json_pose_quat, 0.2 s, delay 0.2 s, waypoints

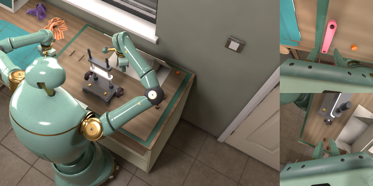R 442 -160 1144, -3 1 -100, 76 65 -1, 24. L 358 399 878, -34 0 -94, 1 -100 0, 48. Base. Camera -167 -631 2248, 41 25 -88, 52 -85 0
{"right": {"position": [0.442, -0.160, 1.144], "rotation": [0.014, -0.419, -0.908, 0.001], "gripper": 0.024}, "left": {"position": [0.358, 0.399, 0.878], "rotation": [0.002, 0.985, 0.002, -0.172], "gripper": 0.048}, "base": [0.000, 0.000, 0.000]}

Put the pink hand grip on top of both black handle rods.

{"right": {"rotation": [0.011, -0.420, -0.908, -0.002]}, "left": {"position": [0.353, 0.396, 0.858], "rotation": [-0.003, 0.985, -0.001, -0.170]}, "base": [0.000, 0.000, 0.001]}
